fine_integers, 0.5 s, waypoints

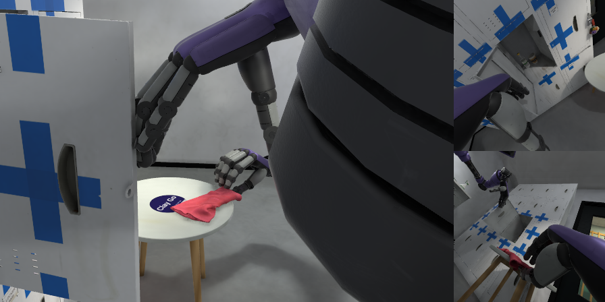R 575 -713 412, 67 57 -47, 36 30 88, 26, tips 27 56 217, 37 108 219, 7 108 219, -22 107 213, -48 110 191. L 662 3 815, 0 0 -100, -100 0 0, 168, tips 26 18 216, 37 -182 218, 7 -183 219, -22 -184 213, -49 -181 180. Camera 681 562 1010, -6 -94 -33, -100 5 6
57498,-71276,41164,9990,21525,12967,2592,2660,5563,21709,3694,10787,21919,719,10763,21932,-2161,10730,21296,-4838,11050,19123,66230,267,81492,22208,-22219,-13,16800,2625,1847,21621,3686,-18237,21831,695,-18295,21925,-2193,-18396,21275,-4914,-18071,18005

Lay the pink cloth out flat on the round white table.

57595,-71298,41236,9990,21523,12967,1378,2674,6291,21684,3693,10143,21950,719,10263,21932,-2160,9906,21297,-4839,10190,19121,66236,280,81493,22211,-22221,-3,16800,2623,1846,21621,3688,-18236,21831,694,-18294,21925,-2194,-18396,21275,-4915,-18074,18003
